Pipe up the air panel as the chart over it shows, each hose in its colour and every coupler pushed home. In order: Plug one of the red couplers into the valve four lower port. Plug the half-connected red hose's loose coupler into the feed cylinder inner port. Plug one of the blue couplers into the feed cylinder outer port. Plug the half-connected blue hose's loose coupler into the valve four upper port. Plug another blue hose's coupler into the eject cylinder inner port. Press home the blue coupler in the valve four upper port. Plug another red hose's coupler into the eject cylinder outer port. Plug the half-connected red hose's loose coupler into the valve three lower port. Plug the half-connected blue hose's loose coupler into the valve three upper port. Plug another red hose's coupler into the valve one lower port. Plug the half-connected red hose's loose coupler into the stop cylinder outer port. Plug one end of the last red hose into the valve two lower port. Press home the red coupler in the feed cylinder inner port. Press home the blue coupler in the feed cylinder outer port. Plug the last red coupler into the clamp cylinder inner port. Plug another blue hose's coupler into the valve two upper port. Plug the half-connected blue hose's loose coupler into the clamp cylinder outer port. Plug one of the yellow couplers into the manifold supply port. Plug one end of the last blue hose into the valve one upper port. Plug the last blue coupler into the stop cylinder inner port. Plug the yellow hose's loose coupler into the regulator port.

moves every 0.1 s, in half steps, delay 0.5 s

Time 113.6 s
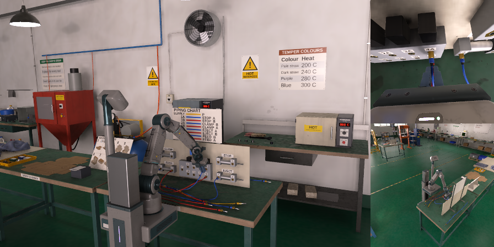C510 R531685785524587543587501450008e464580715

R510500518
hold
R510500518
hold
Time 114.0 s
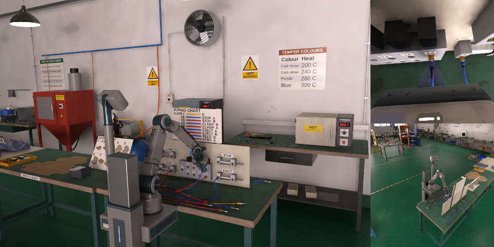C510 R532685787524587543587501450010e465581717

hold
R506500510
R501500504
R499500498
R498500491503500497495
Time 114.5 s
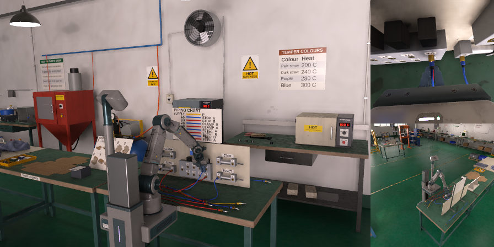C510 R532685787523588542587501450010e465581718

R497500490502500499495
hold
R498498494
R496498493
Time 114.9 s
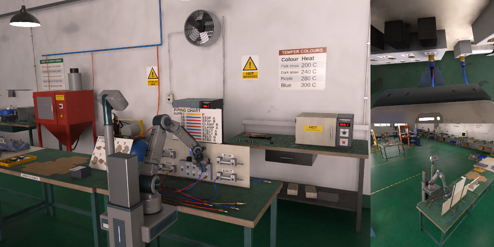C510 R532685787524587543587501450010e465581718

R495498491
R494498492
hold
hold
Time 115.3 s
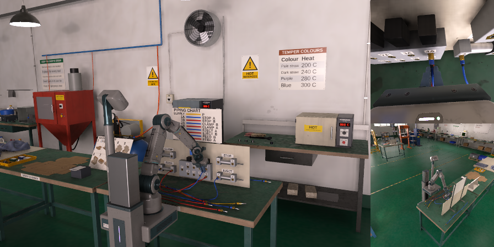C510 R531685786525587544587500450007e465580716

hold
R497498497498500501521
R499496498
hold
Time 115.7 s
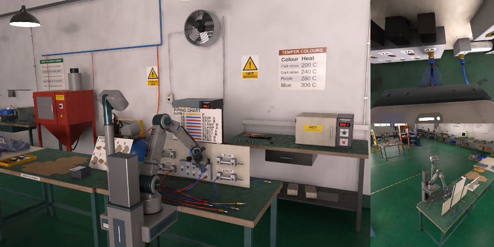C510 R531685786525586544586500450006e464580715

R501500502
hold
hold
hold
R500488494
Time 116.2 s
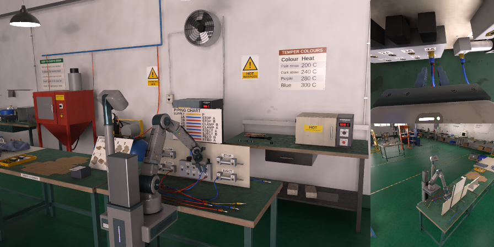C510 R530685785525587543586501450027e464580715

R499476490500502500500
R498458479500508500500
R496448467500516500500
R496448449500526500500
R500458435500532500503
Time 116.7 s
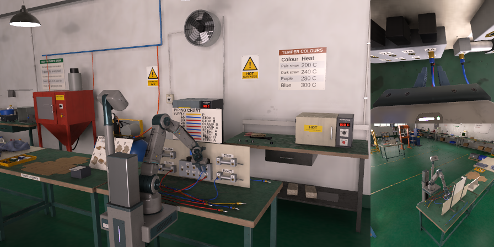C510 R531685785524587543586501450027e464580715

R503472432500534500500
R503482435500536500495
R504488436500536500500
R502492438500536500500
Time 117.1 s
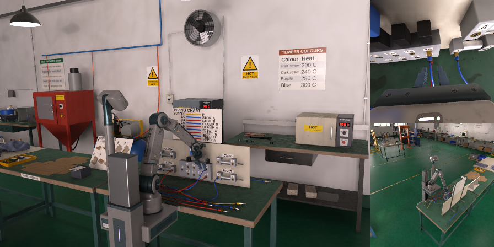C510 R530677781527587542584501445027e459577711

R504496436500536500500
R504500439500536500500
R502502441498536501500e477498491
R503502442498536501503
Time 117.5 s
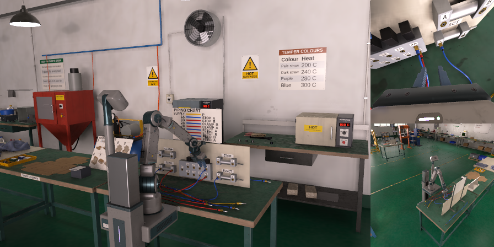C510 R530671768536587535568501427025e451573702

R503506442499536498500
R505508441499536498496
R502512441500536500500
R501514442500534500500
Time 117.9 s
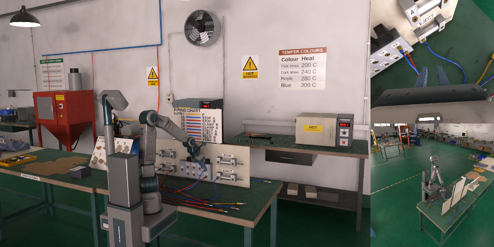C510 R531669755544586525547501412025e447571696

R498518442500534500500
R498520444498536501500
R498526444498536501500
R497530447500536500503
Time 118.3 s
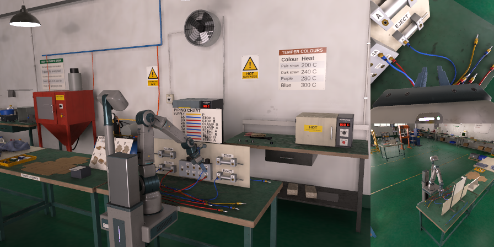C510 R531671743549587512523501403023e441571697

R496532449500536500500
R496534449500536500496
R494540447500534500500
R493546448500534500500
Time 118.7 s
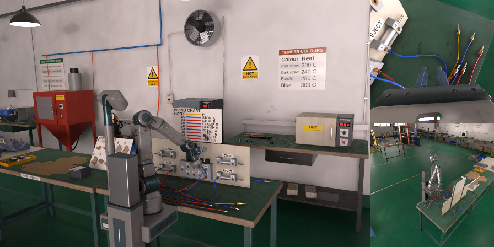C510 R531674731550587500498501400024e436573703

R493554451498536501500
R494562455498534501500
R496564464500526500500
R496560474500518500500
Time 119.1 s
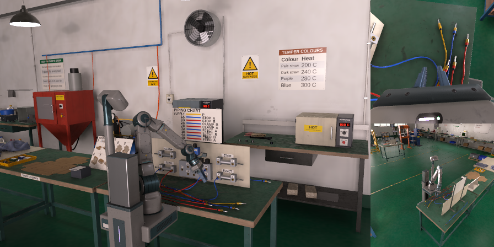C510 R530681720548587487472501404023e435577713

R498544488500510500500
R500528497
R500514500
hold
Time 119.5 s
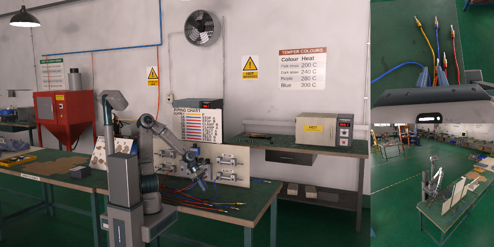C510 R529692710543587475449501414023e439583725

hold
hold
hold
R498510501
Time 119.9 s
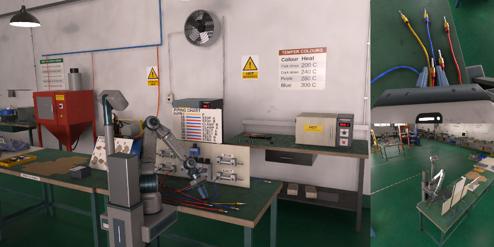C510 R529702707541587471442501419023e446587732

R497520500
R497526500
R500524500
R500514500
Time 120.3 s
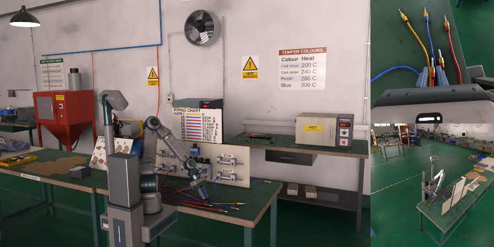C510 R529702707541587472442501419023e446587732

hold
hold
R500500500500502500478
hold
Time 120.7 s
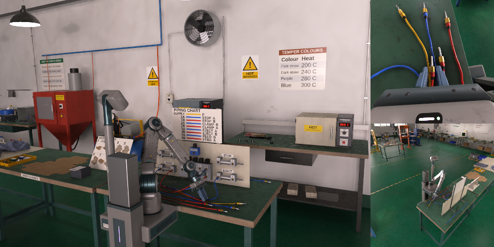C510 R528707707541587471442501419023e449589734

R500500500500500500500
hold
hold
hold
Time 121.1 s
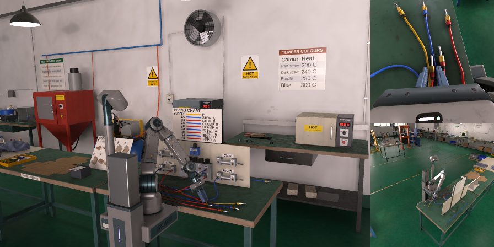C510 R528708707541587471442501419023e450589735

hold
hold
hold
hold
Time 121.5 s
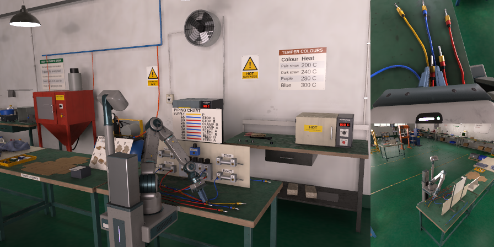C510 R528708707541587471441501419014e450590735

hold
R501492502
R501480502
R504468502500498500500
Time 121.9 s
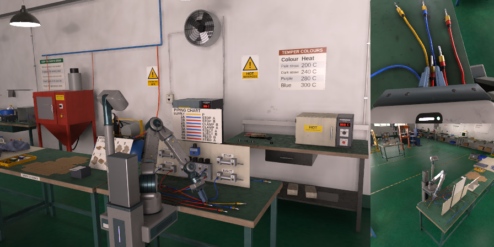C510 R528708707541587471441501419014e450590735

R510458502500494500500
R525454505500488500500
R541456508500484500500
R556466513500478500500
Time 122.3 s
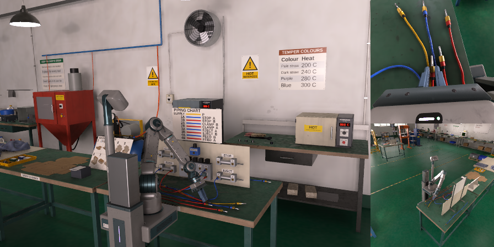C510 R528707707541587471441501419014e450589735

R564476514500476500500
R570488514500474497500
R571496516502474499500
R570498517500474500500
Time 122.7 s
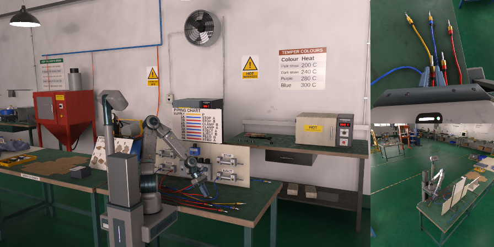C510 R532698708542587474447501415014e446585730

R570496517500476500500
R568496521502478499500
R568498524502480499500
R565500524502482499500
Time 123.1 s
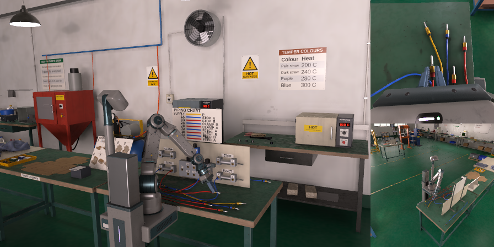C510 R545694710547587482462501408014e454582723

R563504522500484500500
R563506525500488500500
R566508528500490500500
R563514531500490500500
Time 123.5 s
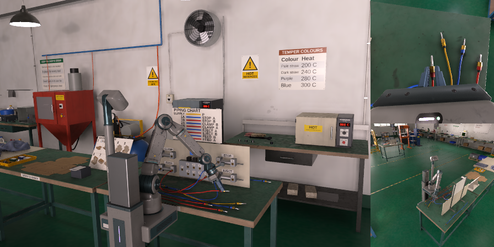C510 R560693714549587490478501402014e467582718

R561520529502490499500
R556528526502492499500
R548536520502494499500
R532540513500494500500
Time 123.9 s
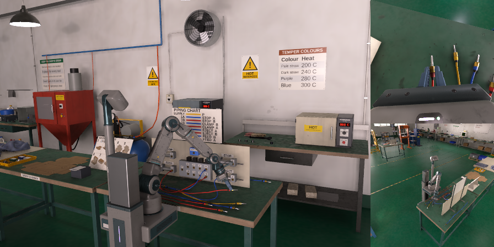C510 R573694720550587495488501401014e478585716

R517540504
R506530500
R502518499
R500508500
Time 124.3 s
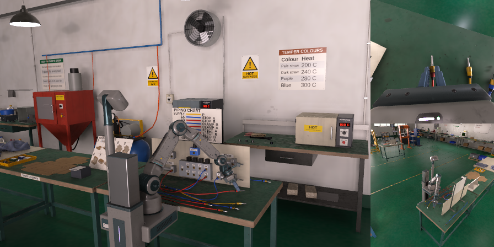C510 R586699725550587498494501400014e489591717

hold
hold
hold
R501488502
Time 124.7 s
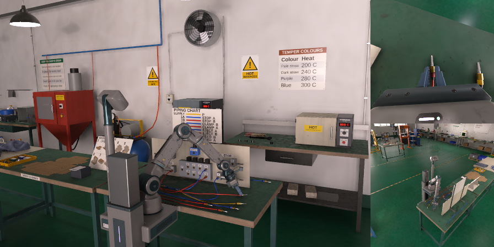C510 R589707726550587499496501400014e496597718

R500476503500498500500
R497458505500492500500
R492446506500486500500
R482446510500478500500
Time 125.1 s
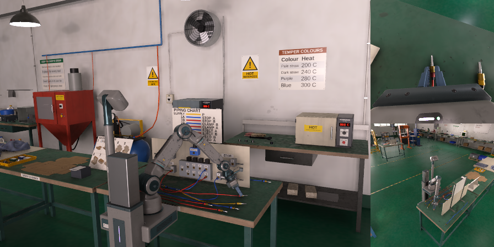C510 R589707726550587499496501400014e496597718

R473458515500470500500
R472472516500466500500
R470482515500464500500
R470490515501464502500
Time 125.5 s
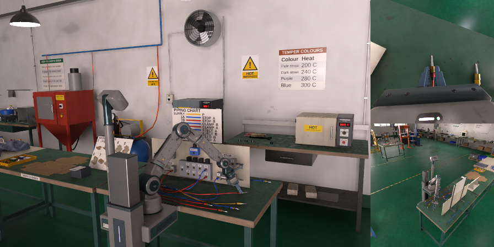C510 R589701727550587501500501400014e494595717

R472494516501464502500
R473496518500464500500
R474496519500464500500
R474496522500466500500
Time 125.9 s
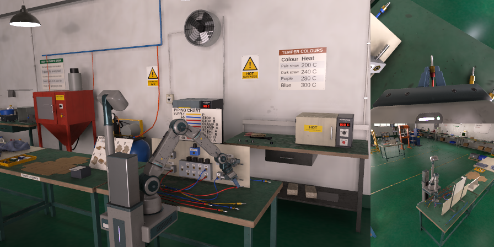C510 R584693730549587511521501402014e490587707

R477500522501466502500
R481502527501464502500
R484500527500464500500
R486500533500464500500
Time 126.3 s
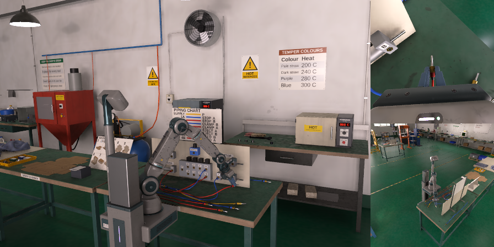C510 R578692733544587523546500411014e491584695

R487504540500464500500
R493510548501466502500
R500512555501468502500
R509510558500476500500
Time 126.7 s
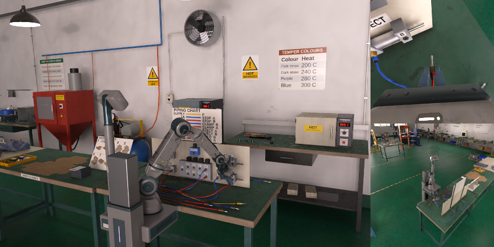C510 R573692738537587534567501426014e494584685

R517508554500484500500
R516506541502492499500
R511502525
R505500512
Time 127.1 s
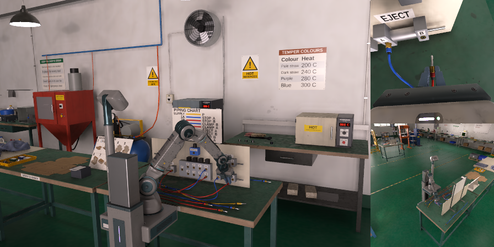C510 R571693747527587542583501445014e500588680

hold
hold
R502498499
hold
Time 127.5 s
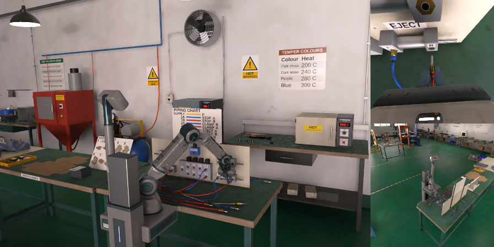C510 R574695757522587545589501454014e506593683

R501500502498500501500
R503500503494500502500
R507500505491502505500
R506498508493502504500
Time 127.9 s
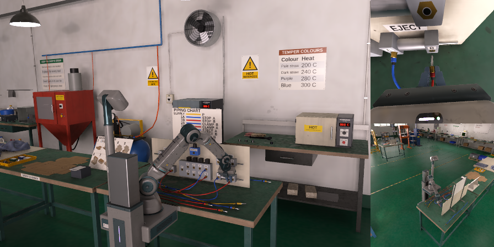C510 R575695758523586545589501454014e507594684

R506496508
R505498509
R505500509
R504500507
